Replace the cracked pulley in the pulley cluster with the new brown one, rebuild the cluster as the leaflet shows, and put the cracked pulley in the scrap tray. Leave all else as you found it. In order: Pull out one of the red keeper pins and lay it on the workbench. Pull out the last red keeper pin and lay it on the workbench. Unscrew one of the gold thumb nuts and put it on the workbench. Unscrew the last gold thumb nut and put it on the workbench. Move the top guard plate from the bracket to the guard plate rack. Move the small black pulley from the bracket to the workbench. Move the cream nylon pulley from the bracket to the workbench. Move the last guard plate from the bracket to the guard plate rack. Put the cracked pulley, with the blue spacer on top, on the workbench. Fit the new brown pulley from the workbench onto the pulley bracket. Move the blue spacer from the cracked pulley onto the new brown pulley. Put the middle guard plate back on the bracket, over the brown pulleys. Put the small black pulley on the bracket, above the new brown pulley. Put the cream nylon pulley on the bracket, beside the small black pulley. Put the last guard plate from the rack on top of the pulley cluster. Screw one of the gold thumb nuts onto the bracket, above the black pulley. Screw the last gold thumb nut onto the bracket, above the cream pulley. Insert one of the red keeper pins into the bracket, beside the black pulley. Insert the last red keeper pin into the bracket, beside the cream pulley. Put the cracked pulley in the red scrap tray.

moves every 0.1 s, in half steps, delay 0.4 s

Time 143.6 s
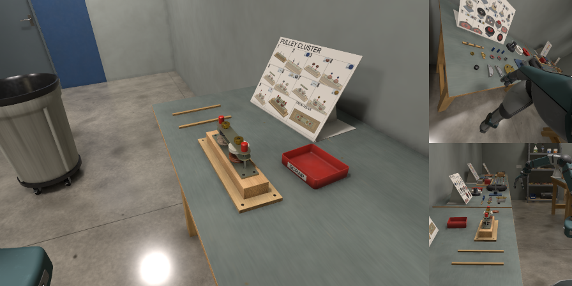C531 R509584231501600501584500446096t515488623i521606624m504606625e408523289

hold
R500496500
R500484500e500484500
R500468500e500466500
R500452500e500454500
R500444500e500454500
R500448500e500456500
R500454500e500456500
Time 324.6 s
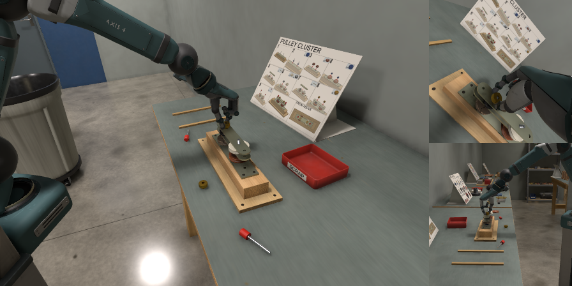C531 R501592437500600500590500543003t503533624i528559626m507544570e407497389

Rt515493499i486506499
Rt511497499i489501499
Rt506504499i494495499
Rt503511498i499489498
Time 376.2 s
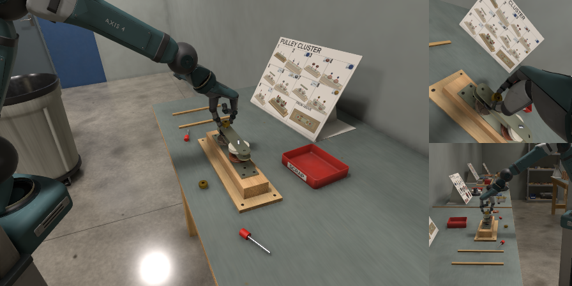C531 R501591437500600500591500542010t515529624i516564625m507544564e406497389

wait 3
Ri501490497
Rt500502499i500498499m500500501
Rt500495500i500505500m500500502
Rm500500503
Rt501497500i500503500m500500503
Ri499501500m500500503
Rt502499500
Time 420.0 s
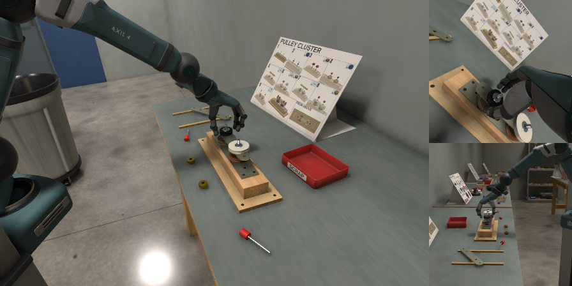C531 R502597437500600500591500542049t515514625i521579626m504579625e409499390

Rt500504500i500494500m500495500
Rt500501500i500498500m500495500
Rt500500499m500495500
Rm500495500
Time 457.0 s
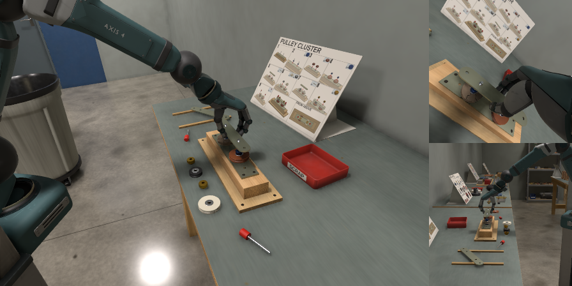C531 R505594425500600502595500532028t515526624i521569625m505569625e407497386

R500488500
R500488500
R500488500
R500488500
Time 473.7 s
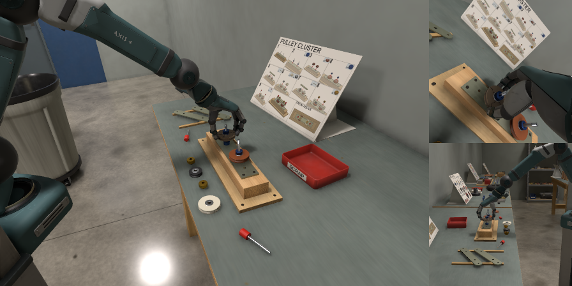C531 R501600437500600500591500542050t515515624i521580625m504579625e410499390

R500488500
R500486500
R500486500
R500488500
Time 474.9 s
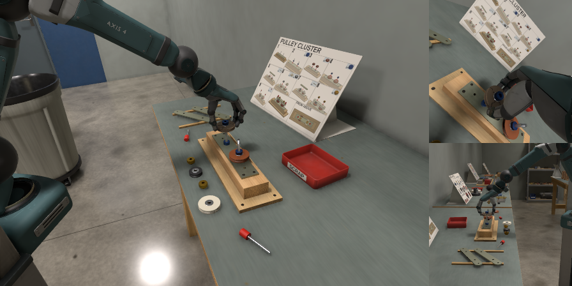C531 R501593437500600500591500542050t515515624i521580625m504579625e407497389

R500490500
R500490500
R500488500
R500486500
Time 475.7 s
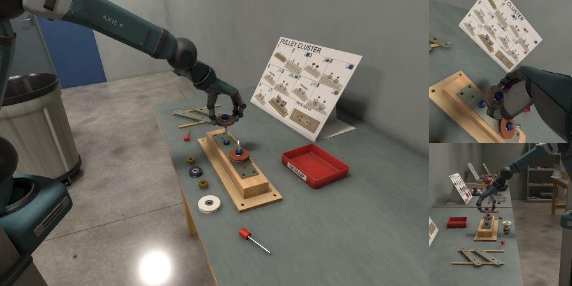C531 R501588437500600500591500542050t515515624i521580625m504579625e405496388

R507498484500502500500
R515496469500506500500
R517494461500508500500
R518494458500508500500
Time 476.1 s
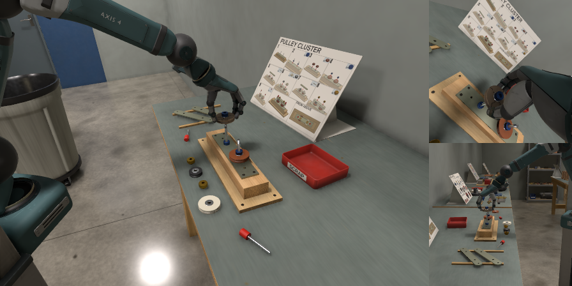C531 R501586437500600500591500542050t515515624i521580625m504579625e404496388

R519494455500508500500
R523494451500510500500t501515498i498490499m501495499
R526494449500510500500
R527496446500510500500
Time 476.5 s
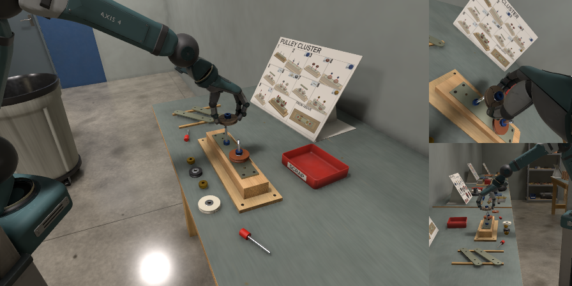C531 R504586432500600500592500538050t515515624i521580625m504579625e405496387

R528496443500512500500
R531496440500512500500
R532500439500512500500
R532506439500512500500
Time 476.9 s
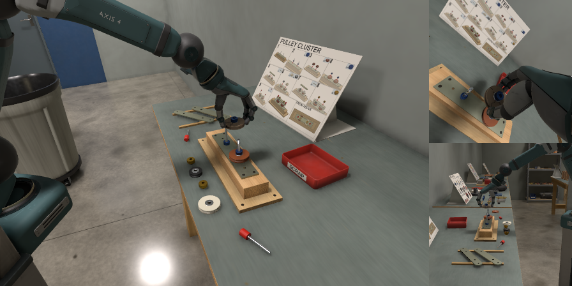C531 R508585423500600500595500532050t515515624i520580625m504579625e406496384

R534508438499512498500
R533508436499512498500
R531508437500512500500
R531508437500512500500
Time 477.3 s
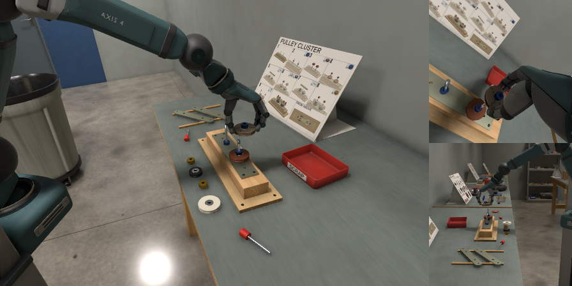C531 R514584411500600500597500524050t515515624i520580625m504579625e408497382

R530512438500512500500
R530518438500512500500
R531526440500512500500
R531534444499510498500
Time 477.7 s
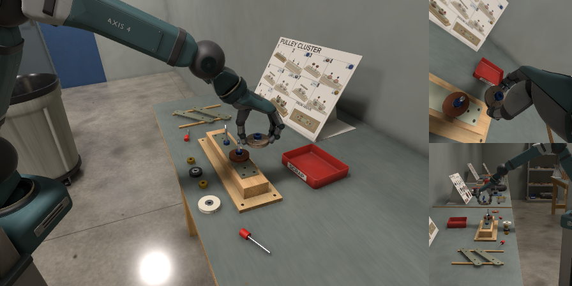C531 R521586399500600500599500515050t515515624i520580625m504579625e413499379

R526542449499508498500
R522542453500508500500
R518540454500508500500
R516540455499508498500
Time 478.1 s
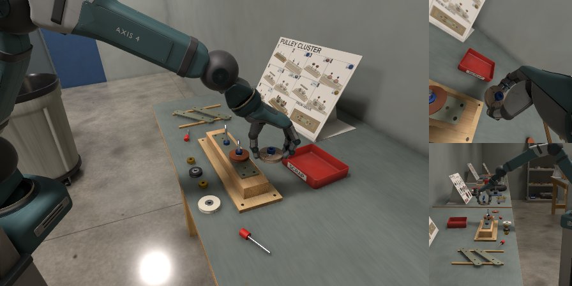C531 R528591386500600500600500505050t515515624i520580625m504579625e420503375

R517540456499506498500
R516542463500506500500
R513546470500506500500
R509544479
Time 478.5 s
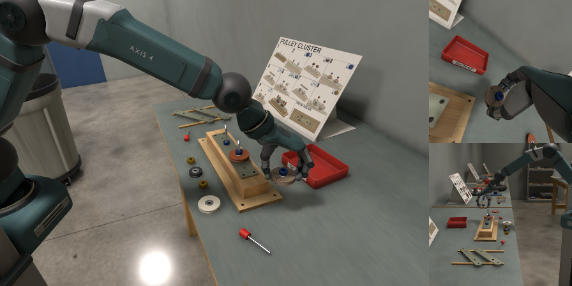C531 R533598377499600500600501500050t515515624i520580625m504579625e425506373

R505544488
R502544495
R501542497
R501534497t500515498i500490499
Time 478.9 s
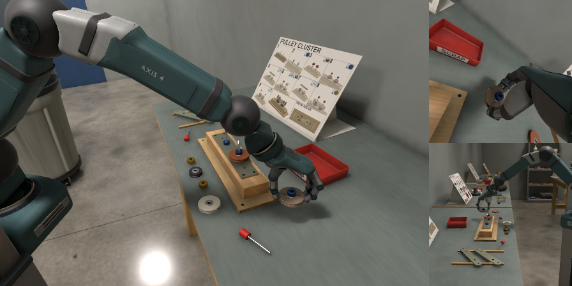C531 R536607370500600500600500496050t515515624i520580625m504579625e430511371

R501520497
hold
hold
hold
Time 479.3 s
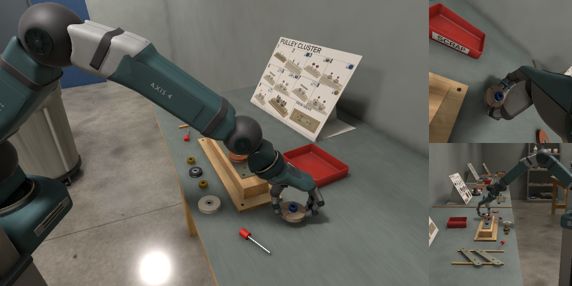C531 R537616368500600500600500495050t515515624i520580625m504579625e434515370

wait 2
R498500501
R498504501
R498506501
R498506501
R500506500
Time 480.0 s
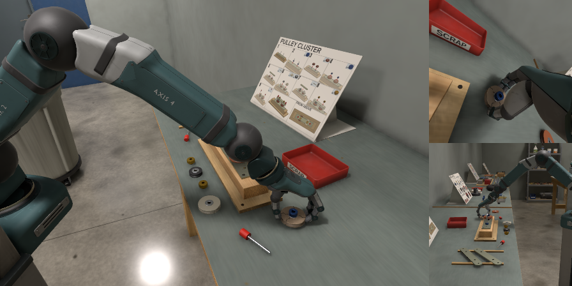C531 R537619368500600500600500495050t515515624i520580625m504579625e435516370

R500506500
R500504500
R498504501
R498508501
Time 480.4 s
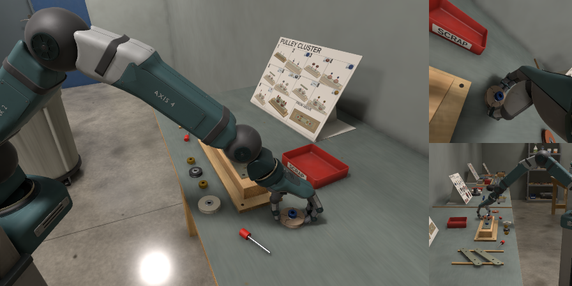C531 R536620368500600500600500495050t515515624i520580625m504579625e435517370

R500500500
hold
R500500500
hold
hold
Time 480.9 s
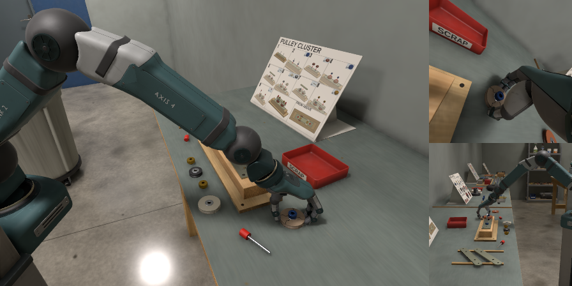C531 R537621368500600500600500495050t514515624i520580625m504579625e436517370

hold
Rt501511499i500493500m500496500
Rt500504500i500497500m500499500
Rt500499500i500501500m500501500
Rt500497500i500503500m500503500
Rt500495500i500505500m500505500
Rt500487500i500513500m500513500
Rt501489500i500510500
Rt501493500i500506500m500510500
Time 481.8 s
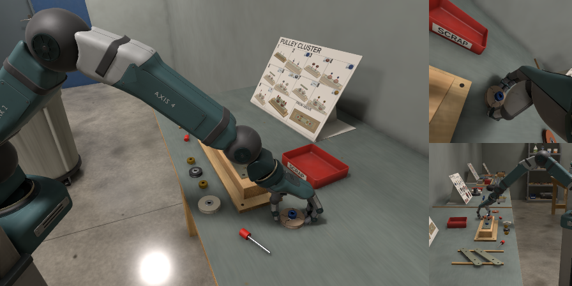C531 R537621368500600500600500495053t514513624i521581626m504580625e436517370

Rm500506500
Ri500499500m500502500
hold
Rm500498500
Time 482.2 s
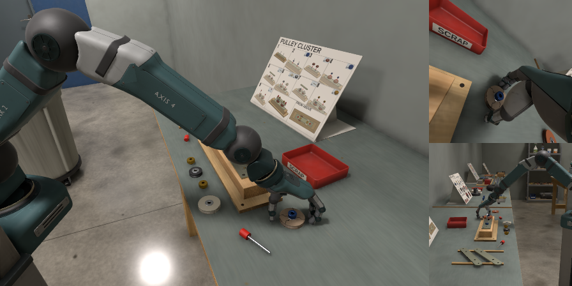C531 R536621368500600500600500495075t515502625i521593626m504592625e436517370

hold
Rm500498500
hold
R500496500t500499500i500501500
R500480500
R500460500
R499448498500502500500
R499448489500504500500
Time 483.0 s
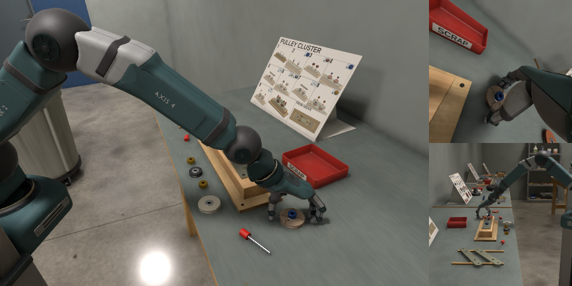C531 R536621368500600500600500495077t515501624i521592626m504593625e436517370

R497460465500508500500
R496476443500510500500
R495488429500512500500
R497494424500512500500
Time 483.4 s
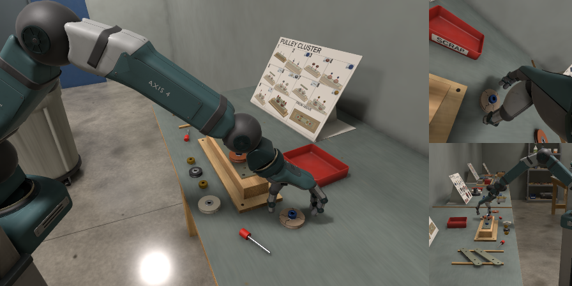C531 R536613368500600500600500495078t515500624i521593626m504593625e433514370

R495494421500514500500
R494496419500514500500
R496496418500514500500
R497498417500512500500
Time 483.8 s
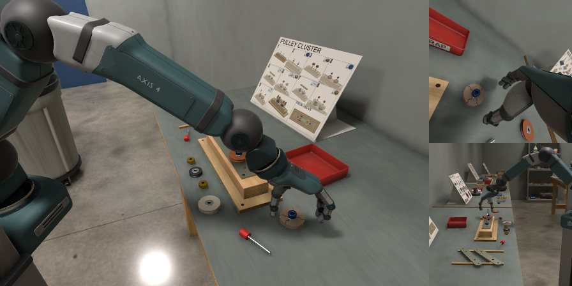C531 R536608356500600500599500487078t515500624i521593626m504593625e430512366

R498498419500512500500
R496502422500512500500
R497506424500512500500
R498508426500512500500
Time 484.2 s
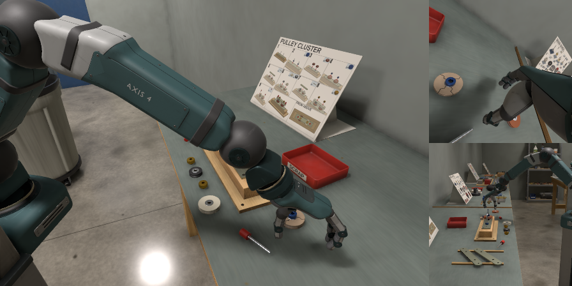C531 R535607340500600500597500477078t515500624i521593626m504593625e430512361

R499508432500510500500
R499514444500508500500
R498528463
R499538482500502500500
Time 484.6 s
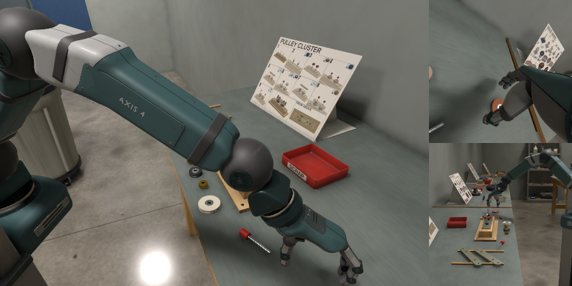C531 R535608325500600500595500469078t515500624i521593626m504593625e431515355

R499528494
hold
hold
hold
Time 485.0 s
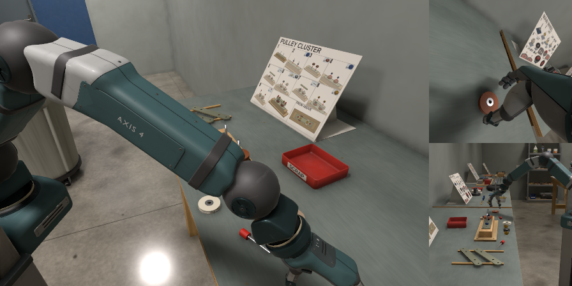C531 R535612315500600500593500464078t515500624i521593626m504593625e433519350

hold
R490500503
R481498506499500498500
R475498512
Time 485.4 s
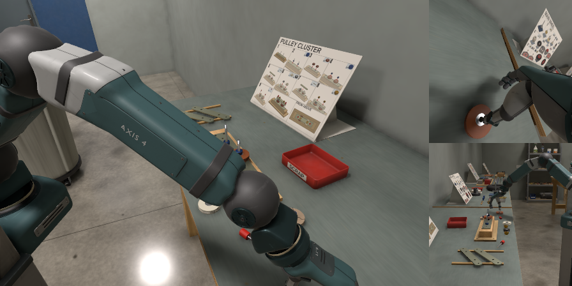C531 R535614314500600500593500464078t515500624i521593626m504593625e434520349

R471498514
R468498516
R465496515
R465498515
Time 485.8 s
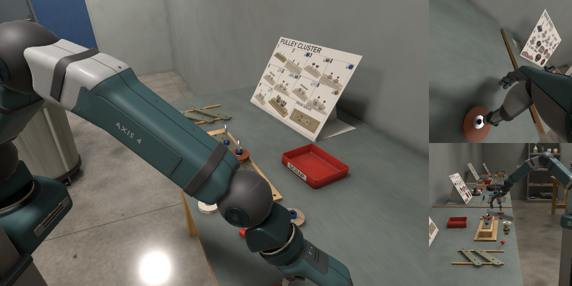C531 R532614315501600500593500464078t515500624i521593626m504593625e433518350

R469502515
R481510511
R490516508
R497512504
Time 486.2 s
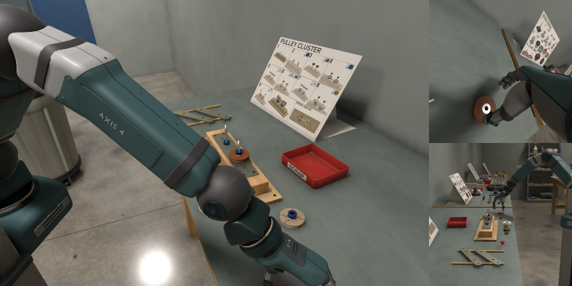C531 R525614318501600500593499464078t515500624i521593626m504593625e429514351

hold
hold
hold
R498504501
